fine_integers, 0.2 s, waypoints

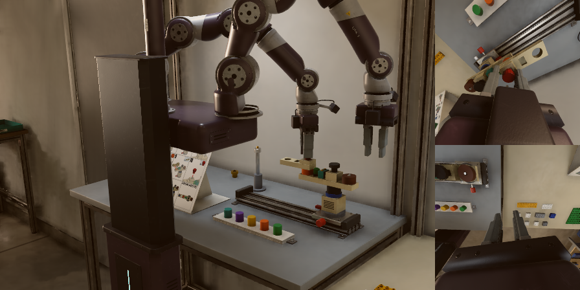R 250 -492 281, 0 0 -100, 22 -98 0, 25. L 322 -231 222, -1 1 -100, 69 73 0, 35. Base. Camera -913 -1081 623, 69 69 -24, 70 -71 -3
25028,-49161,28131,-31216,-3438,-42,2519,32223,-23067,22167,-11602,-29101,-66,3508,0,0,0

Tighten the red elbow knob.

25042,-49059,28176,-31226,-3444,-39,2519,32233,-22605,22865,-11482,-29168,49,4073,-5,14,4
